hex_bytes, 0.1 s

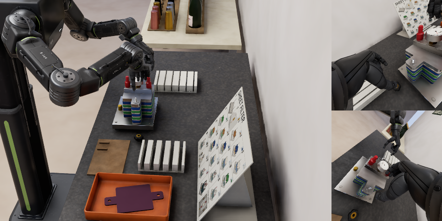R -125 867 1490, 0 100 -1, 23 1 97, 59, tips 13 4 104, 18 76 105, 3 77 105, -10 86 102, -23 84 88. L -104 928 1732, -6 93 -36, -96 4 28, 35, tips 13 -6 105, 13 -72 106, 5 -36 62, -8 -34 56, -18 -32 50. Base. Camera 1882, -1 56 83, 100 1 0

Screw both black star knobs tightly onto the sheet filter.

7C77578067FC80486746C8008008008008008008008008008007F480080D7EA8047F67EA8127D373587C8E4800800800800800800800800800800800800800800800800800800
